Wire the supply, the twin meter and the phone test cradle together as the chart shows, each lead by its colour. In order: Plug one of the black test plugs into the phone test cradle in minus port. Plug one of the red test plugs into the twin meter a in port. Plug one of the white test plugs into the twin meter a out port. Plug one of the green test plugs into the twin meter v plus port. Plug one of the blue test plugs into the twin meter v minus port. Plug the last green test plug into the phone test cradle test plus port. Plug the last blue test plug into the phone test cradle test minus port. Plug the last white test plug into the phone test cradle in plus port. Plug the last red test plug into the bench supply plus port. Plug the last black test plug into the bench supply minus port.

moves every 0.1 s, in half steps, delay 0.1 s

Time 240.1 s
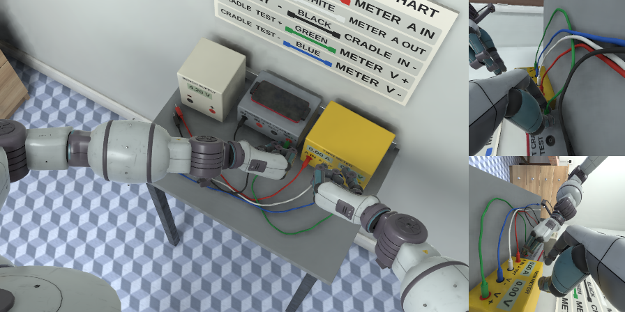C565 R559783369511550586401495516016t521533653i523583655m508555593e607701225 L534811397545554571414505551000t523455653i525431654m509444579e376763371

hold
L505500512
L507500513
L508500515
hold
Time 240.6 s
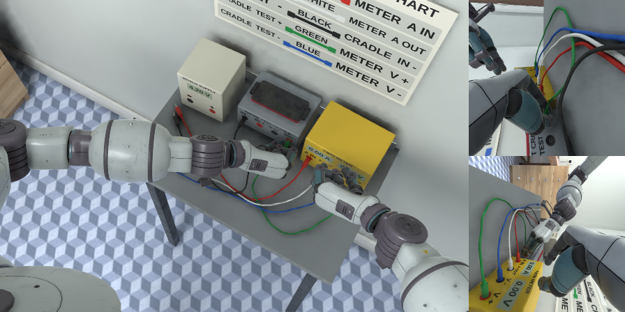C565 R559783369511550586401495516016t521533653i523583655m508555593e607701225 L535812398545554571414505551000t524455653i525432654m509444579e377763371

hold
Lt500485494
hold
hold
L500498498500500500500t497488496i501509497
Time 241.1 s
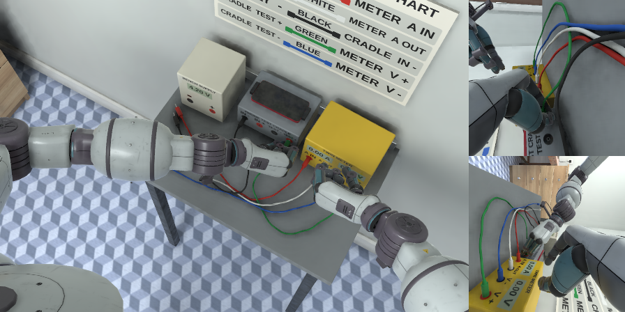C565 R559783370511550586401495516016t521533653i523583655m508555593e607701225 L535813399545555571414505551000t525450651i526437652m509444579e377763371

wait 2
Lt499488496i502512495
Lt499489496i502511495
Lt499496499i500503499m500501502
Lt498504501i499494501m500501507
Lt498507501i499491501m500500507
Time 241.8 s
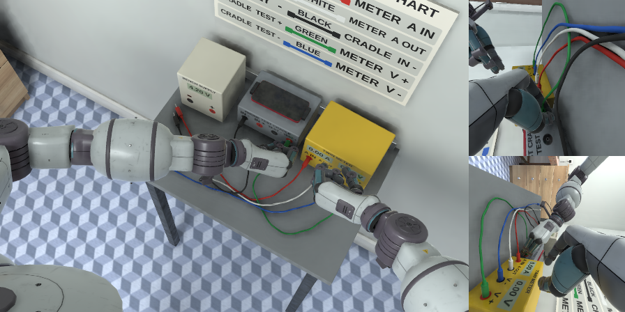C565 R559783370511550586401495516016t521533653i523583655m508555593e607701225 L535813399545555571414505551000t525450652i525436653m509445582e377763371

Lt498507501i499491501m500501507
Lt497506501
Lt497505501i499497501
L498498500502500500500t497505500
L496492498504498500500t497505500
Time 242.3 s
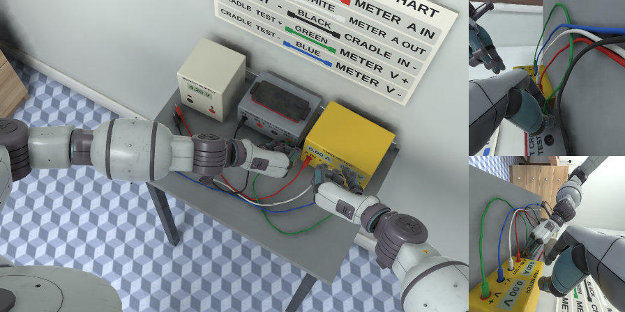C565 R559783369511550586401495516016t521533653i523583655m508555593e607701225 L535812399545554571414505551001t524457653i524426655m509446589e377763371

L495490494506498501500t497504500
L495492488508498501500t497503500
L494494484508498501500t499500500i500499500m500500501
L494494484508500501500m500500503
L495494492t501499501i500498500
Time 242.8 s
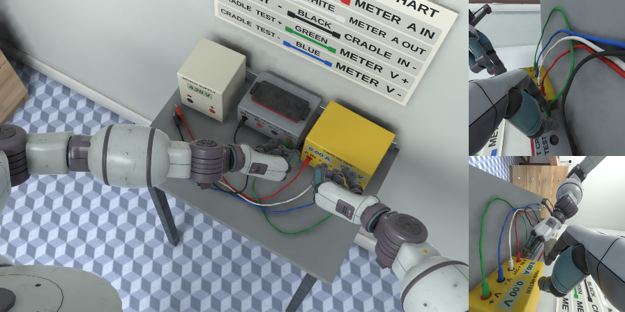C565 R559783369511550586401495516016t521533653i523583655m508555593e607702225 L534809396544550575414501550005t521461653i524425655m509446590e375766369

L498500496m500500503
hold
hold
L500500500498498496500
L498502500495498494500
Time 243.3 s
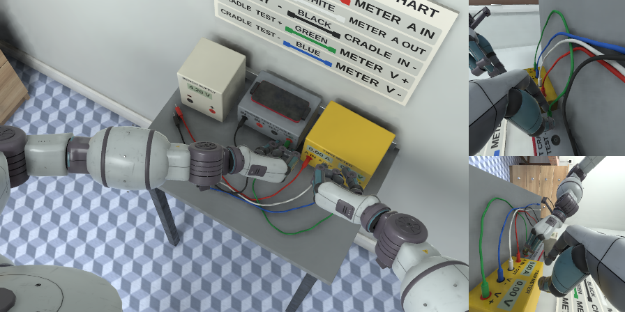C565 R559783370511550586401495516016t521533653i523583655m508555593e607701225 L533809396544549575413501550005t522460653i524424655m509446593e375767368

L496504500495498492500
L498502502495500492500
L498502498498500496500
L500500500
hold
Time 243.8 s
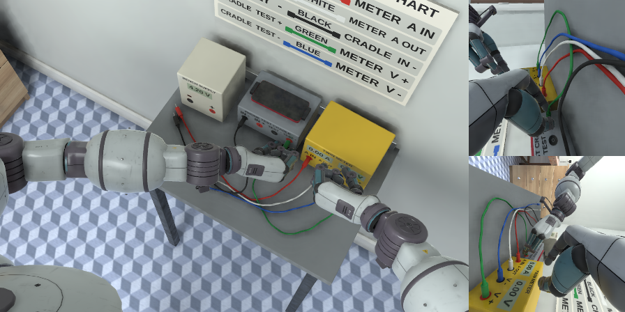C565 R559783370511550586401495516016t521533653i523583655m508555593e607701225 L533810396545550574413507549005t522460654i524424655m509446593e373769366

Lt500497500i500501500
Lt500494500i500504500
hold
Li500505500
Li500501500
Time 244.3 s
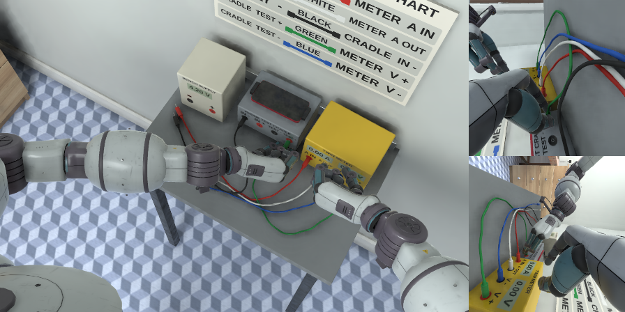C565 R559783370511550586401495516016t521533653i523583655m508555593e607701225 L533810395545550574413506549000t522456654i524427655m509446593e373769365

Lt500492497i501507498m500500499
Lt501484495i502513495m500500496
Lt502480493i503518493
Lm500500496
Lm500500496
Lm500500496
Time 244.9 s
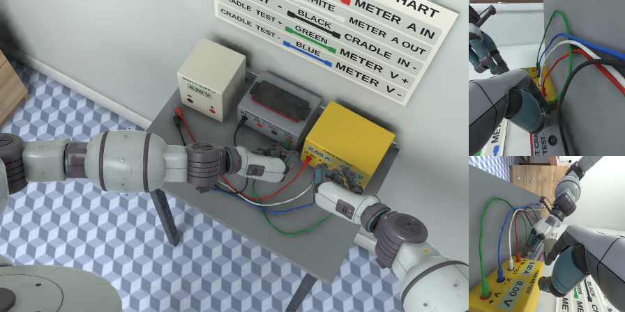C565 R559783370511550586401495516016t521533653i523583655m508555593e607701225 L533810396545550574413506549000t522454653i524428655m509446588e373769365

Lm500500496
hold
Lm500500496
L500498500
L502498502m500499497
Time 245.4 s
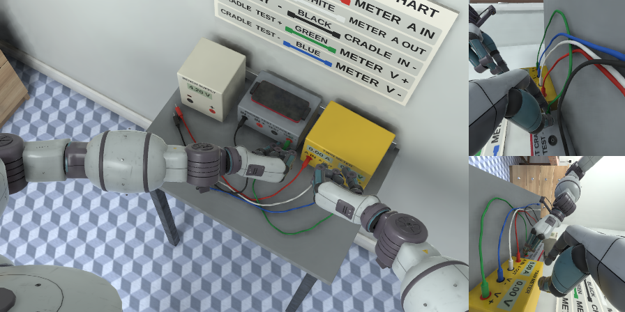C565 R559783370511550586401495516016t521533653i523583655m508555593e607701225 L533810396545550574413506549000t522454653i524428655m509446582e373769366

L502500504
L502500504
L503500506
L505500508
hold
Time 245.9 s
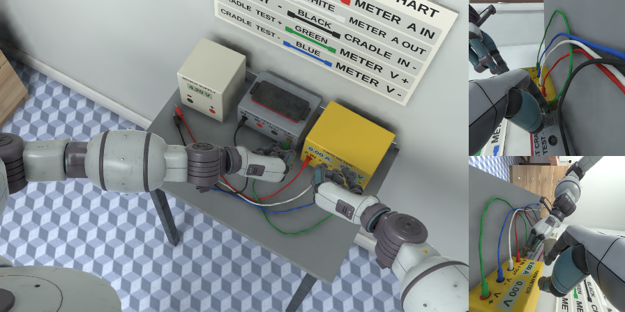C565 R559783369511550586401495516016t521533653i523583655m508555593e607701225 L533810396545550574413507549000t522454653i524428654m509445580e374769366

L505500510
hold
L505500512
L507500513
L507500513
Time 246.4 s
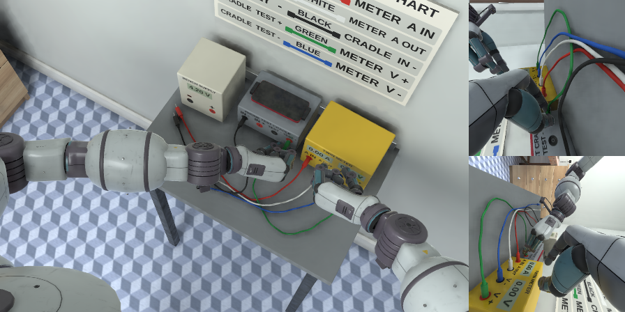C565 R559783369511550586401495516016t521533653i523583655m508555593e607701225 L533810396545550574413507549000t523454653i524429654m509445580e374769366

L508502515
L508502515
L507500513
L507500513
hold
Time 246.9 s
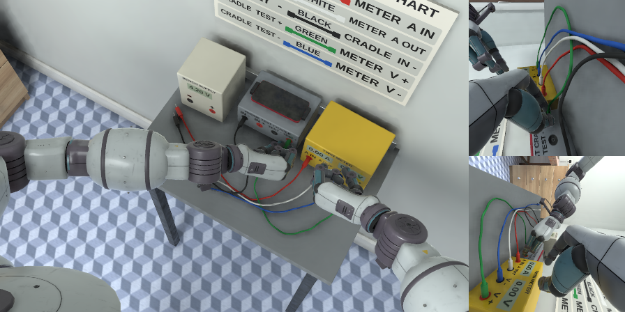C565 R559783369511550586401495516016t521533653i523583655m508555593e607701225 L534810397545550574413507549000t523455653i524429654m509445580e375768367

hold
L505500510
L503502506
L500502504
L500500502
L498500500
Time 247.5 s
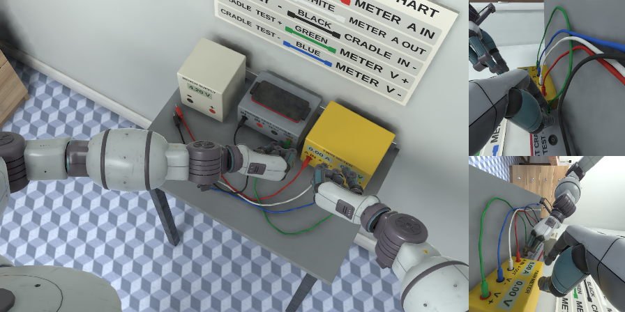C565 R559783369511550586401495516016t521533653i523583655m508555593e607701225 L534810397545550574413507549000t522455653i524429654m509445580e374769366

L498500498
hold
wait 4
Lt501490497i502509497
Lt501500500i500501500
Lt500501500i500499500
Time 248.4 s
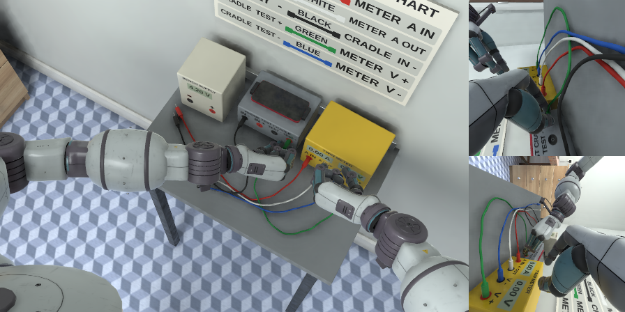C565 R559783370511550586401495516016t521533653i523583655m508555593e607701225 L533810396545550574413507549000t522456653i524427655m509445580e374769366

hold
Lt500500499
Lt500501500i500499500
Lt500503500i499497500
L500498498
Lt500503500m500500502
L500500500
Lm500501509
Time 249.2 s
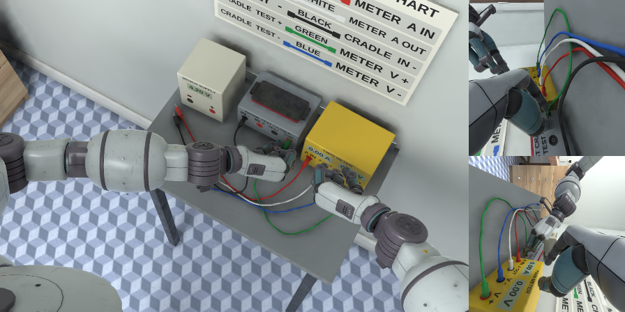C565 R559783369511550586401495516016t521533653i523583655m508555593e607701225 L533810396545550574413506549006t521460653i524423655m509445581e374769366

Lm500500506
Lm500500503
Lm500500503
Lm500500503
L498492496
L495476490m500500503
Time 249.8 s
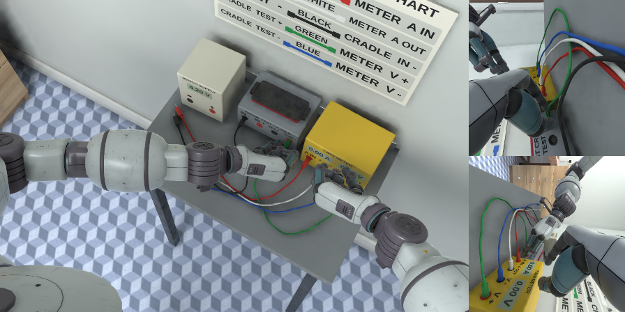C565 R559783369511550586401495516016t521533653i523583655m508555593e607701225 L533810396545550574413506549006t521461653i524423655m509446590e374769366

L491464487500498500500
L488464483500494500500
L482470478500488500500m500500501
L477472472500484500500
L469474469500482502500
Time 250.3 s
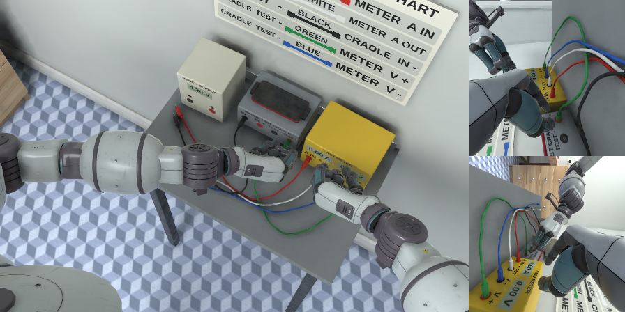C565 R559783370511550586401495516016t521533653i523583655m508555593e607702225 L530802392541550576410507544006t521461653i524423655m509446592e371771363

L465474469502482502500
L463480471502480500500
L463490475502478500500
L464496481502476500500e494534464
L464500485500474500500
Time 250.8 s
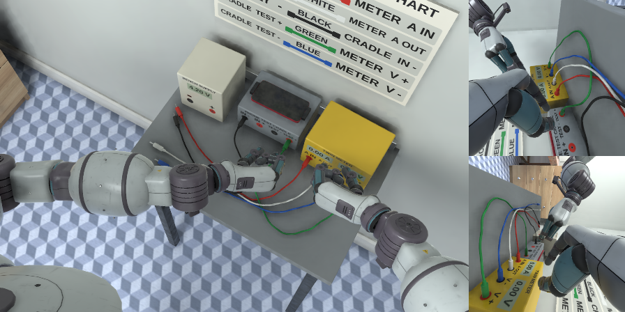C565 R559783369511550586401495516016t521533653i523583655m508555593e607702225 L519797384527550582404506528006t521461653i524423655m509446593e367779354

L465502487500472500500
L465502487502472502500
L463502488502472502500
L463502490500470500500
L461504494500468500500
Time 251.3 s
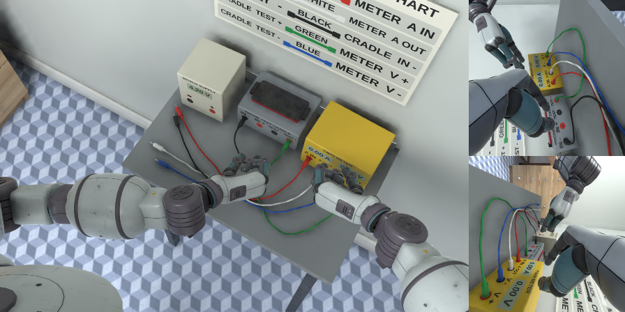C565 R559783369511550586401495516016t521533653i523583655m508555593e607702225 L509797382506550586400506504006t521461653i524423655m509446593e368788344

L459502496502468502500
L459502496502468502500
L459504496500468500500
L460504498500468500500e515520468
L458504502502468502500
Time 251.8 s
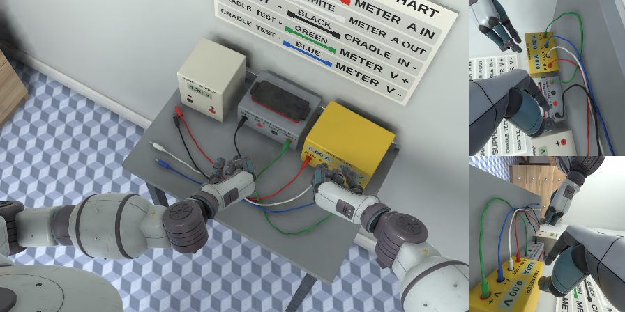C565 R559783369511550586401495516016t521533653i523583655m508555593e607701225 L497797380482551584403506476006t521461653i524423655m509446593e371795334

L460504502502468502500
L462508502500470502500
L462506504500470502500
L462508506500470502500
L464512506500472500500
